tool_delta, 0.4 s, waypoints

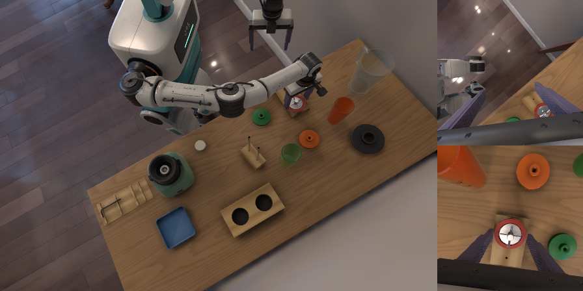R 213 1022 518, 0 100 1, -90 0 -44, 84. L 100 896 702, 0 100 0, 100 0 -8, 122. Base. Camera 1067, -11 95 31, 99 11 0

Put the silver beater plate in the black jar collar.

R500500496500500500456 L500500500 B500500500
